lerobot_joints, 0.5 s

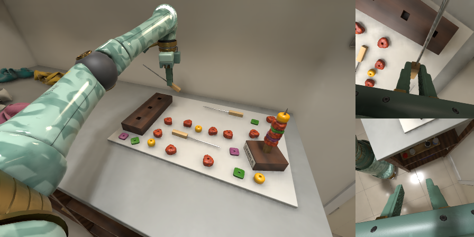R joints 123 53 -81 72 -113 138 -117, 545 -325 248, -4 42 -91, 100 8 0, 44. L joints 112 42 -75 44 131 -136 -5, 636 445 152, 3 -2 -100, 85 52 1, 15. Torso joints 216. Base. Head 38 37. Camera 190 54 404, 63 50 -60, 62 -79 0
{"right_j1.pos": 122.8, "right_j2.pos": 53.4, "right_j3.pos": -80.7, "right_j4.pos": 72.0, "right_j5.pos": -113.2, "right_j6.pos": 137.9, "right_j7.pos": -117.0, "right_grip.pos": 40, "left_j1.pos": 111.5, "left_j2.pos": 41.8, "left_j3.pos": -74.5, "left_j4.pos": 44.3, "left_j5.pos": 131.4, "left_j6.pos": -135.9, "left_j7.pos": -5.4, "left_grip.pos": 14, "t1.pos": 216.0, "forward.pos": 0.0, "left.pos": 0.0, "turn_left.pos": 0.0, "pan.pos": 38.2, "tilt.pos": 36.6}

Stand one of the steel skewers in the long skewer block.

{"right_j1.pos": 122.8, "right_j2.pos": 53.4, "right_j3.pos": -80.7, "right_j4.pos": 72.0, "right_j5.pos": -113.2, "right_j6.pos": 137.9, "right_j7.pos": -117.0, "right_grip.pos": 40, "left_j1.pos": 111.7, "left_j2.pos": 39.2, "left_j3.pos": -73.4, "left_j4.pos": 43.1, "left_j5.pos": 126.8, "left_j6.pos": -142.0, "left_j7.pos": -22.2, "left_grip.pos": 0, "t1.pos": 216.0, "forward.pos": 0.1, "left.pos": -0.3, "turn_left.pos": 0.0, "pan.pos": 38.1, "tilt.pos": 36.6}
